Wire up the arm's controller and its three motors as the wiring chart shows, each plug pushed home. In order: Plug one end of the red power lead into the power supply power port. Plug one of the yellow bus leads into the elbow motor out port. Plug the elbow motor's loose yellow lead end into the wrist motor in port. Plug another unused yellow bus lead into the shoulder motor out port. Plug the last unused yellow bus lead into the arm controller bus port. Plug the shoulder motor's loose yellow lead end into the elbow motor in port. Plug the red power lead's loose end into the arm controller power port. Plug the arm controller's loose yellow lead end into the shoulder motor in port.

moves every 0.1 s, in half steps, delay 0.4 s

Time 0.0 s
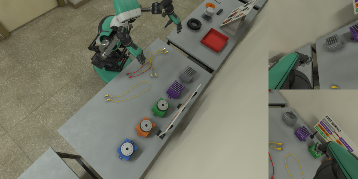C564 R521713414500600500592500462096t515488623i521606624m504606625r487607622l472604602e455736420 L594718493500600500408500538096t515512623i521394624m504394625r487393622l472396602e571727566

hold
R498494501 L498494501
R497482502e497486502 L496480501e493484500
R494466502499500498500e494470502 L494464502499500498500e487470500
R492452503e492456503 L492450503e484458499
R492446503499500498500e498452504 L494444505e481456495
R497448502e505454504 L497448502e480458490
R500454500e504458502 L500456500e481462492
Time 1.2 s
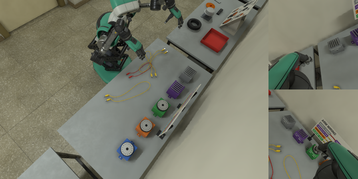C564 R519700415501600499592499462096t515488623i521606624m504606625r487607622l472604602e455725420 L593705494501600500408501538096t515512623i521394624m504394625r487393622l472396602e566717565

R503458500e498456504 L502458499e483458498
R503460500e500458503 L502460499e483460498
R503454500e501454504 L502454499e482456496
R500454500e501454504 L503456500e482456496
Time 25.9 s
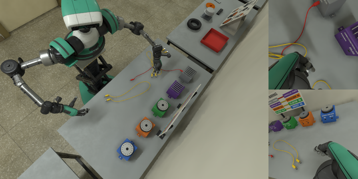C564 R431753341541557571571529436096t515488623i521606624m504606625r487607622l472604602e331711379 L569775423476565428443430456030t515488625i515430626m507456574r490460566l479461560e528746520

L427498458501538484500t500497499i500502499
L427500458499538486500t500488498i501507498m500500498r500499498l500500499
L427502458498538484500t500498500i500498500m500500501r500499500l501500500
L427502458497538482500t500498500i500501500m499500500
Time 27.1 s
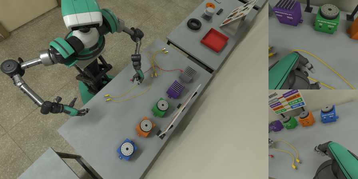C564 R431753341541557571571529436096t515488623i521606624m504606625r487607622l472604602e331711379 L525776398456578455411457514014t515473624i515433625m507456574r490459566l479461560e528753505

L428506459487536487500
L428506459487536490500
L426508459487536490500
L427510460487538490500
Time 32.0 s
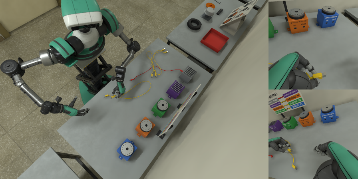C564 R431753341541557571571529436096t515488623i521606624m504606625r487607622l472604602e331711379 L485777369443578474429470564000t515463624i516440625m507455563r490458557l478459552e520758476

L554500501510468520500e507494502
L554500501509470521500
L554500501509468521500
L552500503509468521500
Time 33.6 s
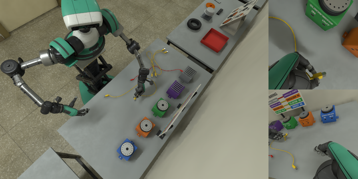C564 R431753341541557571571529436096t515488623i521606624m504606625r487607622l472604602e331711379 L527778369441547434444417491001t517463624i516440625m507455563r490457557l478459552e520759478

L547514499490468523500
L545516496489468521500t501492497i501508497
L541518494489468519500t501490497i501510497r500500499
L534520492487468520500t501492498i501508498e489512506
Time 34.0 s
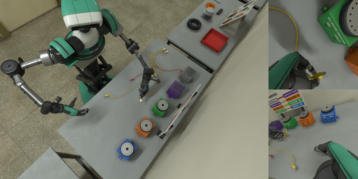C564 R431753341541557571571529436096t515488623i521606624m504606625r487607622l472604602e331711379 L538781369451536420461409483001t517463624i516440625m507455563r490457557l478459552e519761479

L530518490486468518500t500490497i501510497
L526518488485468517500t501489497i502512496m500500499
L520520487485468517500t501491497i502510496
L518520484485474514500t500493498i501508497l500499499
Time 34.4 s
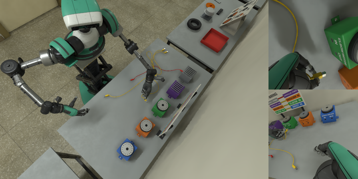C564 R431753341541557571571529436096t515488623i521606624m504606625r487607622l472604602e331711379 L547784368466523409479404484000t517463624i516441625m507455563r490457557l478459552e516764480

L521520481490484507500t500490497i501510497
L519516483t500494498i501506498
L511508491500498500500t500492497i501508497
Lt500494498i501507498
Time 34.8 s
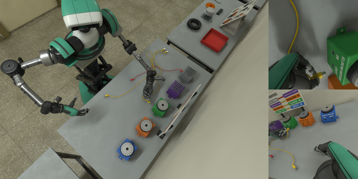C564 R431753341541557571571529436096t515488623i521606624m504606625r487607622l472604602e331711379 L554787365484510402494401491000t517463624i516441625m507455563r490457556l478459551e513767480

Lm500500501l500500501
L500498500i501506498
Lt500493498i501508498
L503498500t500492498i501508497
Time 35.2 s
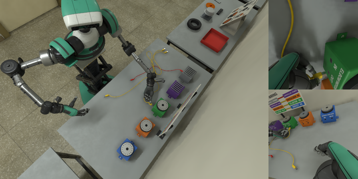C564 R431753341541557571571529436096t515488623i521606624m504606625r487607622l472604602e331711379 L557790362491506401498400495000t516463624i516440625m507455562r490457556l478458551e512767477

L507498502
L508498501i501509497l501500500
L509498498m500500499
L508498494t500491497
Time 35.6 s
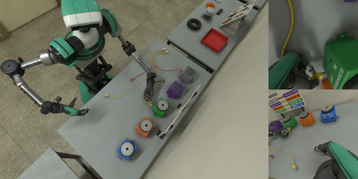C564 R431753341541557571571529436096t515488623i521606624m504606625r487607622l472604602e331711379 L557790362491506401498400494000t516463624i516440625m507455563r490457556l478458551e512767477

L511498491
L515498486
L517498487
L513496490i502510497
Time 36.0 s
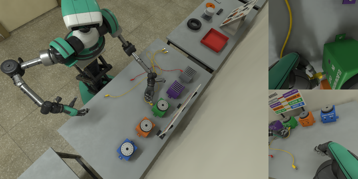C564 R431753341541557571571529436096t515488623i521606624m504606625r487607622l472604602e331711379 L559790362491506401498400494000t516463624i516441625m507455563r490457556l478458551e512766476

Lt502489497i502512496
Lt504487496i503515495
Lt504485495i503517494
Lt504484494i503519493
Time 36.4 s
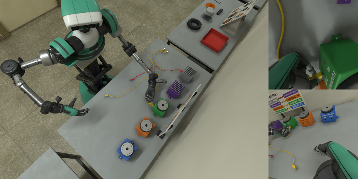C564 R431753341541557571571529436096t515488623i521606624m504606625r487607622l472604602e331711379 L561790360491506401499400494000t515462624i516440625m507455562r490457556l478458551e513764473

L506496495501498502500t505478491i504525489
L508496491t505477490i505525488
L511496489501500502500t505476490i505526488
L513494487501500502500
L512492486t507477490i505525489
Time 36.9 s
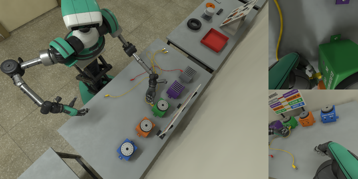C564 R431753341541557571571529436096t515488623i521606624m504606625r487607622l472604602e331711379 L561790359491506401499400494000t514461624i516440625m507455562r490457556l478458551e513764473

L513492485501498502500
hold
hold
L509494488t505476489
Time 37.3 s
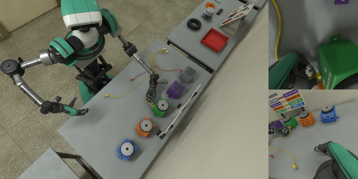C564 R431753341541557571571529436096t515488623i521606624m504606625r487607622l472604602e331711379 L562790359491508401500400492000t513461624i516440625m507455562r490457556l478458551e514762471

hold
hold
L501496494t504482493i504520492
L494496499t501494498i501507498
L494496499t500501500i499500500
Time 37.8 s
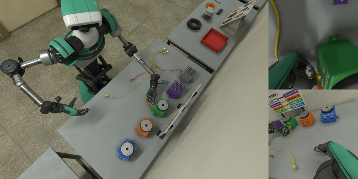C564 R431753341541557571571529436096t515488623i521606624m504606625r487607622l472604602e331711379 L563790358491509401502400491000t513460623i515440625m507455562r490457556l478458551e515761470

L497496502i499500500
L504494525t499501500i500500499
L509492551t499502500i500500499
L509478571500504497500t499506500i500497499m500500501
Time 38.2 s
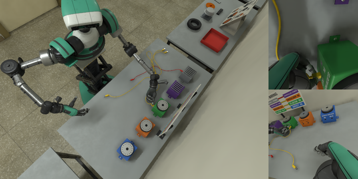C564 R431753341541557571571529436096t515488623i521606624m504606625r487607622l472604602e331711379 L562789358492508401502400491000t514460623i516438625m507455562r490457556l478458551e514762471

L500466576504510495500t501511500i500494500m500500502r500502504l500500503
L488460560508518491500t502510501i500496501m499501507r500501504l501502505
L474462538513528487500t502507501r500502507l501503504
L460468520515534483500m499500506l501502504
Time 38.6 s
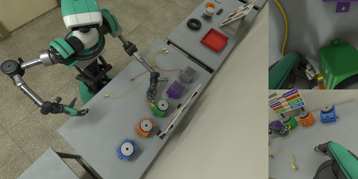C564 R431753341541557572571529436096t515488623i521606624m504606625r487607622l472604602e331711379 L563788365492508401501400492001t513462623i515437625m507455562r490457556l478458551e514764475

L453476514515536481500m500500502r500501505l500500502
L449484509514534479500m500500502r500500502l500500502e517484509
L448486505513534477500m500500502r500500502l500500502
L447488503511534479500
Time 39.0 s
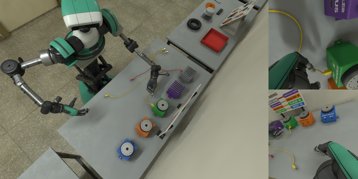C564 R431753341541557571571529436096t515488623i521606624m504606625r487607622l472604602e331711379 L560781376479516404492401486014t514473624i515432626m506456569r490459562l479460556e517764485

L447488500510534477500m500500502
L446490499509534478500m500500502
L444490500507534477500m500500502
L446490501507534477500
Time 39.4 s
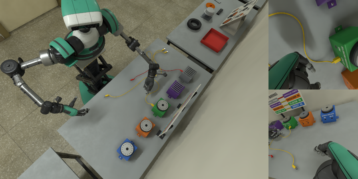C564 R431753341541557571571529436096t515488623i521606624m504606625r487607622l472604602e331711379 L550778378463528411476405480014t515473624i515432626m506456571r490460565l478460558e520761487

L446490501505534476500m500500501
L446492501503534478500
L446492501502534476500
L447492500501534474500
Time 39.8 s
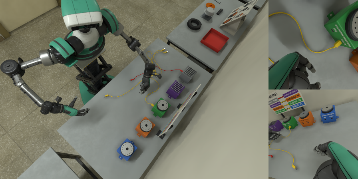C564 R431753341541557572571529436096t515488623i521606624m504606625r487607622l472604602e331711379 L537777378447542426455413483014t515473624i515432626m506456573r490460566l478460559e522760486

L444494500499534476500
L442498499497532477500
L442500499496532475500
L443502501496532475500
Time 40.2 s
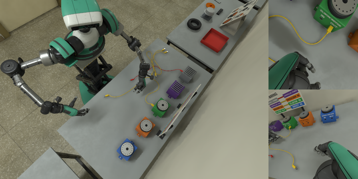C564 R431753341541557572571529436096t515488623i521606624m504606625r487607622l472604602e331711379 L526776379440553441437422494014t515473624i515432626m506456574r490460566l478460559e522759485

L444502500495534476500
L444504500493534478500
L443506501490534477500
L441508502489532479500
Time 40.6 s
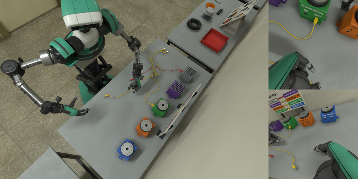C564 R431753341541557572571529436096t515488623i521606624m504606625r487607622l472604602e331711379 L514776379438563454425434511014t515473624i515432626m506456574r490460566l478460559e522759485

L443508501489532479500
L443506501487532480500e502500506
L443508501487534480500
L443508501485534481500
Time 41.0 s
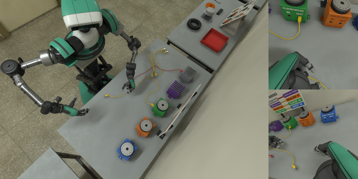C564 R431753341541557572571529436096t515488623i521606624m504606625r487607622l472604602e331711379 L503777380439571465421449533014t515473624i515432626m506456574r490460566l478460559e522759485

L444510500484532482500
L447512500482532483500
L450516501481532485500
L456520498481532485500
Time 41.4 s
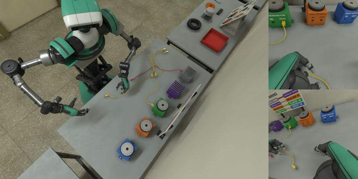C564 R431753341541557572571529436096t515488623i521606624m504606625r487607622l472604602e331711379 L492779380443577472424464554014t515473624i515432626m506456574r490460566l478460559e522760486

L460522498479532486500
L468524494479534486500
L475526494479532489500
L480528493484524492500
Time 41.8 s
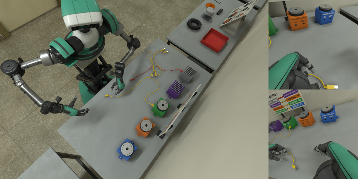C564 R431753341541557571571529436096t515488623i521606624m504606625r487607622l472604602e331711379 L481782380446581475436480574014t515473624i515432626m506456574r490460566l478460559e521761488

L480530493489514496500
L485520494493506498500
L493508498497502500500
hold
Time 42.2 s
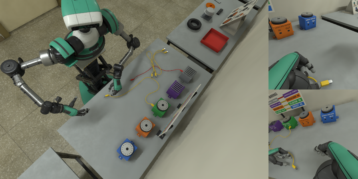C564 R431753341541557571571529436096t515488623i521606624m504606625r487607622l472604602e331711379 L475787379448582475453497588014t515473624i515432626m506456574r490460566l478460559e520763491

hold
hold
hold
L494506505
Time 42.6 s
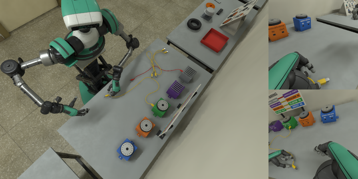C564 R431753341541557571571529436096t515488623i521606624m504606625r487607622l472604602e331711379 L472791378449582474457501590014t515473624i515432626m506456574r490460566l478460559e519764491

L487512510501500502500
L485522507
L488526497t501497500i500504500e495504494
L488526491t500495500i500506500e494504489
L490522493502500499500t500495500i500507500e493506490
L494512495t500496500i500507500
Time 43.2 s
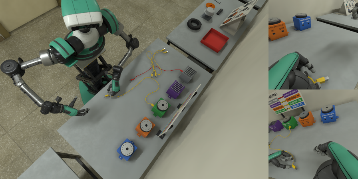C564 R431753341541557571571529436096t515488623i521606624m504606625r487607622l472604602e331711379 L471792379448582475457501590014t515473624i515432626m506456574r490460566l478460559e518765492

Lt500496500i500507500
L500502500t500496500i501507500
Lt500495500i501507500
Lt500497499i501506498
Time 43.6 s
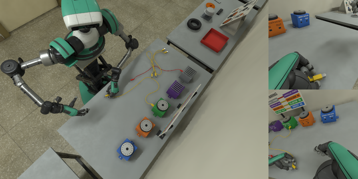C564 R431753341541557571571529436096t515488623i521606624m504606625r487607622l472604602e331711379 L469797378448582475457500590008t515469624i515437626m506456574r490460566l478460559e517766491

L500500500t500490496i502511495m500500498r500500498l501500499
L500486500t501483494i503516493m500500497r500500497l501500497
L500468500501498502500t501480493i503517492m500500497
L500456500506488505500t501487496i502511495m500500497r500500497
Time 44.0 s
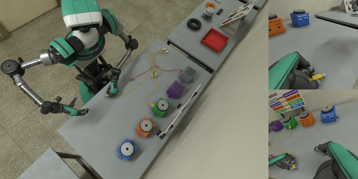C564 R431753341541557571571529436096t515488623i521606624m504606625r487607622l472604602e331711379 L469797378448582475457500590003t515467625i516443627m506456574r490460566l478460559e516766490

L503456500513478507500t501492498i501507497m500500497r500500497l500500498
L506458501519472511500t501491498i501509497m500500497l500500498
L510458500520468513500t502490497i502511496m500500497r500500497l500500498
L521460501521468514500t502488496i502513495m500500497l500499498
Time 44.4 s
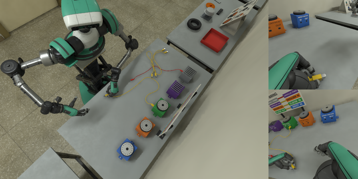C564 R431753341541557572571529436096t515488623i521606624m504606625r487607622l472604602e331711379 L469795378448582476457499590001t515466624i516445626m506456571r490460563l479460557e517766490

L534464504519468515500t502486495i503515494m500500497r500499497l500499498
L543474507518468517500t502484495i503516494m500500497l500499498
L548484506516468518500t502483494i503517493m500500497r500499498l500499498
L552492505516468518500t502488497i502512496m500499498r500499498
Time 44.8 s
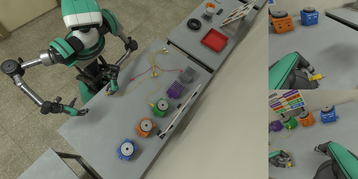C564 R431753341541557571571529436096t515488623i521606624m504606625r487607622l472604602e331711379 L470786378447581475442486580001t515466624i516444626m506456568r490460560l479460554e515766486

L555498506516468518500t502493498i501508497m500499498l500499499e507494502
L553502507515468519500m500499499r500498499
L552500508512466519500
L552500508510466520500m500500501
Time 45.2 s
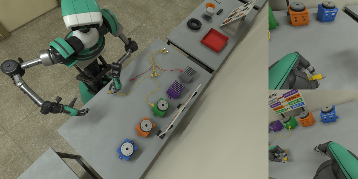C564 R431753341541557571571529436096t515488623i521606624m504606625r487607622l472604602e331711379 L476781379444578473429472565001t515466624i517444626m506456565r490459558l478459552e515766483

L552500508509468521500
L553502507509468521500
L553502507507468522500
L552502508507468522500
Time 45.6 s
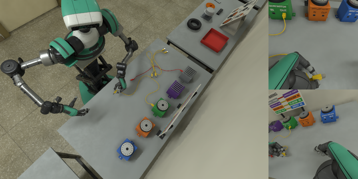C564 R431753341541557571571529436096t515488623i521606624m504606625r487607622l472604602e331711379 L488780380440573466421454541002t516467624i517444626m506455563r490457556l478458551e516765484

L550502509505468524500
L553502510503466523500
L553502510503466523500
L553502510500468523500
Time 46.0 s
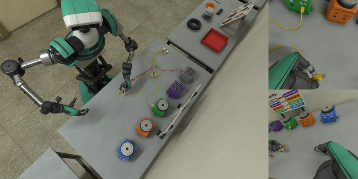C564 R431753341541557571571529436096t515488623i521606624m504606625r487607622l472604602e331711379 L499780381438566456422440520002t516467624i517444626m506455564r490457556l478458551e516766486

L550500509498468524500e499502516
L550502509498468524500
L549500508497468522500
L549502508494468522500
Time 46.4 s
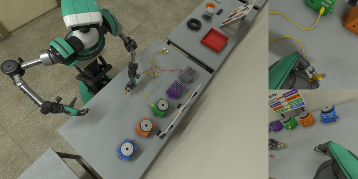C564 R431753341541557571571529436096t515488623i521606624m504606625r487607622l472604602e331711379 L508780382439558445430429503002t516467624i517444626m506455564r490457556l478458551e515767489

L550502509493466523500
L549502508491466522500
L546502507491468522500
L543502507490468520500
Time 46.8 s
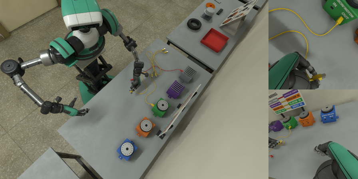C564 R431753341541557571571529436096t515488623i521606624m504606625r487607622l472604602e331711379 L520780384445546430445417488002t516467624i517444626m506455564r490457556l478458551e514768492

L542502508489466521500
L536502508487466520500
L533502507486468518500
L529502505485468517500
